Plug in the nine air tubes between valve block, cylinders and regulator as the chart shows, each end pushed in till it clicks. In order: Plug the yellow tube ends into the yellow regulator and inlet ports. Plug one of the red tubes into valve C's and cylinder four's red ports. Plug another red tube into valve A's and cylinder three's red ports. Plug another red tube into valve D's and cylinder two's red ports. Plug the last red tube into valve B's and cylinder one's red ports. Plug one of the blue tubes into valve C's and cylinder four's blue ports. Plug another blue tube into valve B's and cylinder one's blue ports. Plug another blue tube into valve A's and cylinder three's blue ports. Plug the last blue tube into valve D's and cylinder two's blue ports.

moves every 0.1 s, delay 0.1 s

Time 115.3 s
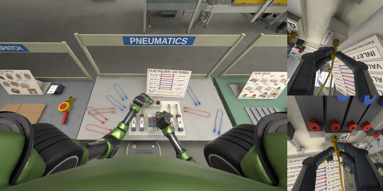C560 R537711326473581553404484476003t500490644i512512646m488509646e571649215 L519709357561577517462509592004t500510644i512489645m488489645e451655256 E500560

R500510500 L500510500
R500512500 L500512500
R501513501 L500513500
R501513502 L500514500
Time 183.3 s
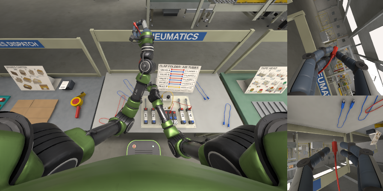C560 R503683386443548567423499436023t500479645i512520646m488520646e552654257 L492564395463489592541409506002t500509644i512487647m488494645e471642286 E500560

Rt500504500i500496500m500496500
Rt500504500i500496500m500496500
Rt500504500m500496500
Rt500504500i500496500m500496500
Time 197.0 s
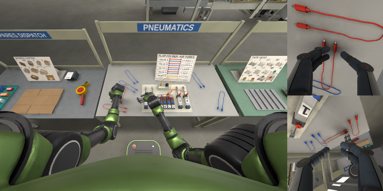C560 R493688354437569534440484421027t500478645i512522646m488521647e557655244 L432720363499600499401499511027t500522646i512479646m488479646e447650276 E500560

L500508498500501500500
L499518497
L499523497501501499500
L500522498501501499500
L500517499
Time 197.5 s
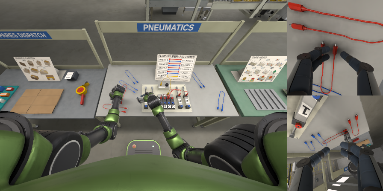C560 R493688354437569534440484421027t500478645i512522646m488521647e557655244 L432725363500600499401500512027t500522646i512479646m488479646e447650276 E500560

L501513499t500496500i500504500m500504500
Lt500495500i500505500
Lt500495500m500505500
Lt500495500i500505500m500505500
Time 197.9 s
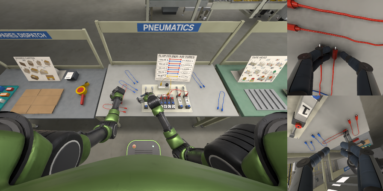C560 R493688354437569534440484421027t500478645i512522646m488521647e557655244 L432729363500600500401500513022t500520645i512481647m488481646e447650277 E500560

Lt500495500i500505500m500505500
Lt500495500i500505500m500505500
Lt500495500i500505500m500505500
Lt500499500i500505500m500505500
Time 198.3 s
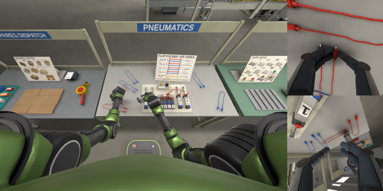C560 R493688354437569534440484421027t500478645i512522646m488521647e557655244 L432729363500600500401500513012t500515645i512486647m488486647e447650277 E500560

Lt500496499i500503499m500503499
Lt500490496i500507497m500507497
L500502499t500483492i500511495m500511495
Lt500483492i500512495m500511495
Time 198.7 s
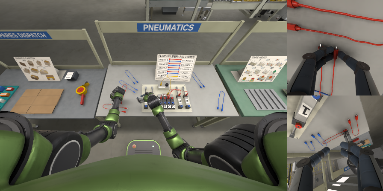C560 R493688354437569534440484421027t500478645i512522646m488521647e557655245 L432729363500600500401500513010t500515646i512488647m488488647e447650278 E500560

L500499499t500483492i500513494m500513494
L500486498t500484493
L500470497502501502500
L501449494509505506500
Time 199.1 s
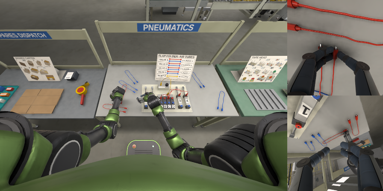C560 R493688354437569534440484421027t500478645i512522646m488521647e557655244 L432729363500600500401500513008t500513644i512488646m488488646e447650277 E500560

L503436489515510511500
L504426485517515518500
L505421483516517523500
L505419482514518527500
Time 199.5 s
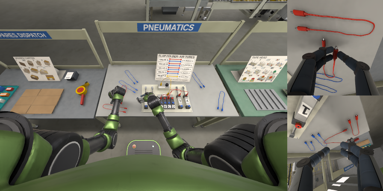C560 R493688354437569534440484421027t500478645i512522646m488521647e557655244 L432709361490598515403487522008t500513645i512488646m488488646e447654262 E500560

L505419481512517530500
L505419481510515532500
L505420481508513534500
L505420481507510534500
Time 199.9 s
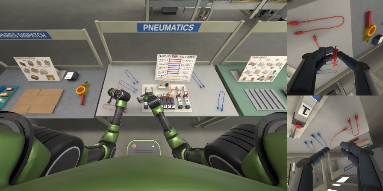C560 R493688354437569534440484421027t500478645i512522646m488521647e557655245 L433680355463586534420452536008t500513645i512488646m488488646e446655248 E500560

L505420482507507533500
L505419483508503532500
L504420486509500530500
L503425488510497525500
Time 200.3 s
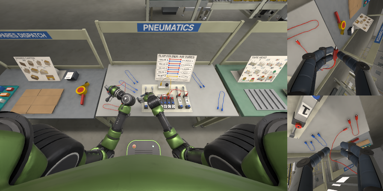C560 R493688354437569534440484421027t500478645i512522646m488521647e557655245 L434652350437563545449422537008t500513645i512488646m488488646e444655243 E500560

R498500499 L502431491510495520500
R484502497501498499500 L502442493510494514500
R467506495503496499500 L502451495509494510500
R447510493507495498500 L501458496508496505500
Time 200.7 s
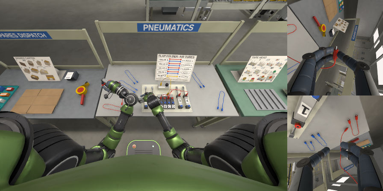C560 R492689354437570534441484421027t500478645i512522646m488521647e557655245 L434627346421539547470408526008t500513645i512488646m488488646e446655246 E500560

R433514492509494498500 L500461497507497503500
R426517492510493498500 L500461497505498501500
R428518494510493498500 L500461497
R442518497507495498500 L500459498
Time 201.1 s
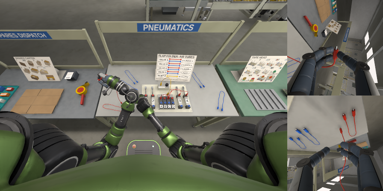C560 R471693352436568536446493416027t500478645i512522646m488521647e552655251 L435613346417531547473405517008t500513644i512488646m488488646e449655251 E500560

R459516500504497499500 L500460498501500500500
R477511501 L500469498
R489506501500499500500 L501481498
R496501500
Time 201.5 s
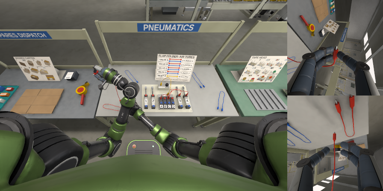C560 R454699352436567537450500414027t500478645i512522646m488521647e544654257 L435599345417531547473405515008t500513644i512488646m488488646e453654259 E500560

hold
hold
R501500499
hold
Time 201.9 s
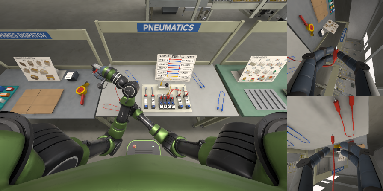C560 R453699352436567537450500413027t500478645i512522646m488521647e543653258 L435598345417531547473405515008t500513644i512488646m488488646e454654260 E500560

hold
Lt500485494m500514494
hold
R496505504501498501500
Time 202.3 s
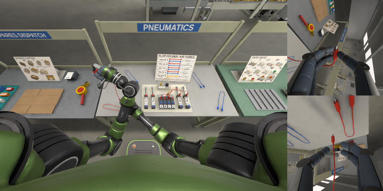C560 R453700352436567537450500413027t500478645i512522646m488521647e543653258 L435598345417531547473405515008t500513645i512488646m488488646e454654260 E500560

R488516513501496503500
R481524520501494504500
R478525520500493504500
R480521515499494503500
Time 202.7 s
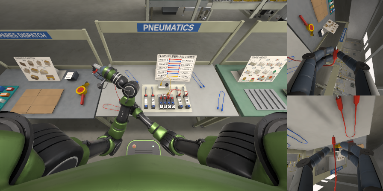C560 R449704356432565535454499411027t500478645i512522646m488521647e540652262 L435598345417531547473405515008t500513645i512488646m488488646e454654260 E500560

R484516510
R489510505
R494505501
R497501499
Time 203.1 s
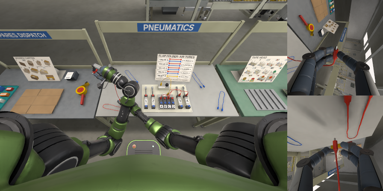C560 R443711360429564530458497409027t500478645i512522646m488521647e534650268 L435598345417531547473405515008t500513645i512488646m488488646e454654259 E500560

hold
hold
hold
R500500499t500504500i500496500m500495500
R499501499500500499500
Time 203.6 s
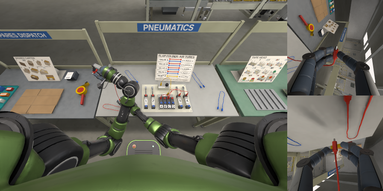C560 R442711360429564531458497409027t500478645i512522646m488521647e533649269 L435598345417531547473405515008t500513645i512488646m488488646e454654260 E500560

Rt500504500m500495500
R499500499t500504500i500496500m500495500
Rt500504500i500496500m500495500
Rt500504500m500495500
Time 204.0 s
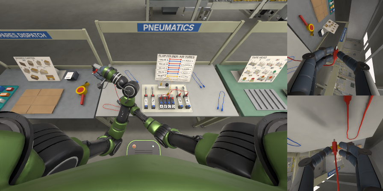C560 R442712360430564530458497409018t500482645i512518646m488516647e532649269 L435598345417531547473405515008t500513645i512488646m488488646e454654260 E500560

Rt500504500i500496500m500495500 L501499499
Rt500504500i500496500m500495500
Rt500504500i500496500m500495500
Rt500499500i500499500m500499499
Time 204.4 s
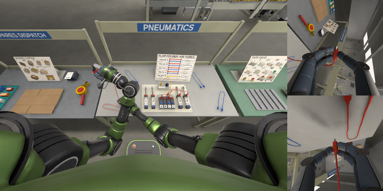C560 R442712360430564530458497409009t500486645i512514646m488511647e532649270 L435598345417531547473405515008t500513645i512488646m488488646e454654260 E500560

R503497500t500506497i500496498m500494497 L500501497500501500500
R513486503505500500500t500513494i500491496m500490495 L495508488501504500500
R526473506510500498500t500518492i500488495m500487495 L489519477501507500500
R539459509516499496500t500515493m500488495 L485531466500512500500
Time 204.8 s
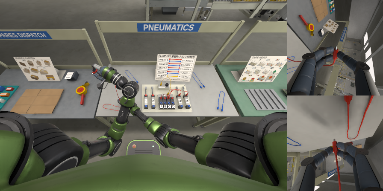C560 R443711361430564531458498409005t500488645i512512646m488509646e533649269 L434598344418531548473405516008t500513645i512488646m488488646e453654257 E500560

R547448511520499493500i500487495 L485540461499516500500
R550442513523499490500i500486494 L492549464497520499500
R550439513524499487500t500511495m500493497 L501555472495522497500
R547438514524500484500i500483492 L513558486496523493500
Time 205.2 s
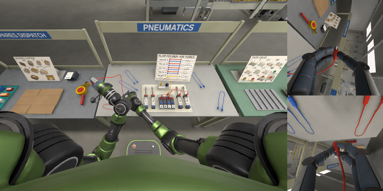C560 R458695365434561544460521411000t500492643i512514647m488503644e544653260 L430611333428531562476405521008t500513645i512488646m488488646e437653230 E500560

R546436514525501482500 L523557498497524489500
R544435514525502479500 L532553509500523484500
R542434512525503478500 L538549516502522480500
R539432511524504476500 L541545521504520475500
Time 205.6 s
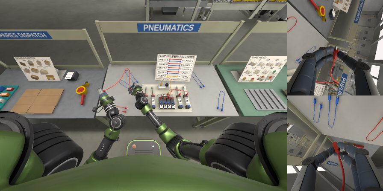C560 R474673371447558561468553422000t500492643i512513647m488503644e550655254 L437632332452541578473409531008t500513645i512488646m488488646e425646211 E500560

R537431510524505476500m500496499 L541543524505518472500
R534429510524506475500 L541540526505516470500
R532428509523507475500 L541538528504515469500
R530427509522509475500 L542536530504514468500
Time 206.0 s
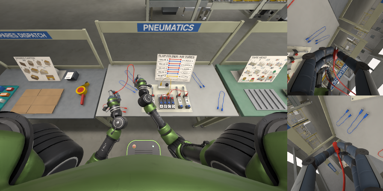C560 R487649375467551580485580443000t500492643i512513647m488504645e552655252 L451648340485546588453419534008t500513645i512488646m488488646e426646211 E500560

R528427508522511476500t500510496i500482492m500496498 L541535531503513467500
R525426507521512477500 L542533533502511467500
R523426506520513477500 L542533534501510467500
R521424506519514479500 L543532535500510468500
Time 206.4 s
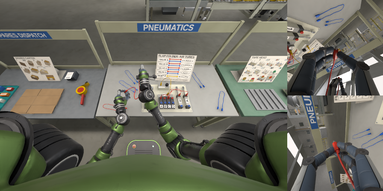C560 R498623379490534593506594466000t500492643i512513647m488503645e550654256 L467660352516541590431440540008t500513645i512488646m488488646e431650217 E500560

R519424506519515480500t500512494i500486494m500492496 L543532536499509468500
R516424505518515483500 L543531536498509470500
R514424504517515484500 L543531536496508472500t500486494i500514494m500514493
R511426503516514487500 L540528533495507476500
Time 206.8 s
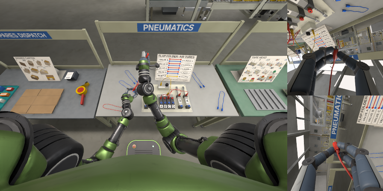C560 R505596382513512598525596485000t500492643i512514647m488503645e544653264 L482672365540530586418470549008t500513645i512488646m488488646e438653230 E500560

R509431502514513490500 L536525530495506480500
R507442501512511493500 L530520523496504485500
R505455500509508496500 L523515517496503490500t500489496i500510496m500511496
R503473499 L514508509t500496499i500504499m500504499
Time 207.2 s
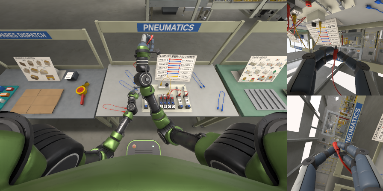C560 R509571383529493595537593496000t500492643i512514647m488503644e536648275 L495681375554522582417495556008t500513645i512489646m488489646e444655243 E500560

R502487498502502499500 L506503503499501498500t500501500i500499500m500499500
Lt500502500i500498500m500498500
Lt500503500i500497500m500497500
Lt500504500i500496500m500496500
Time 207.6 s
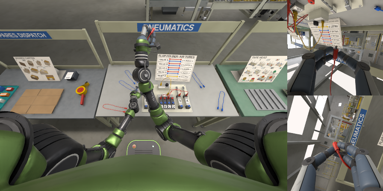C560 R510565383533488594539592498000t500492643i512514647m488503644e534647278 L499683378556521580418500557011t500515645i512487647m488487647e446655246 E500560

Lt500506500i500493500m500493500
hold
hold
Lt500502500
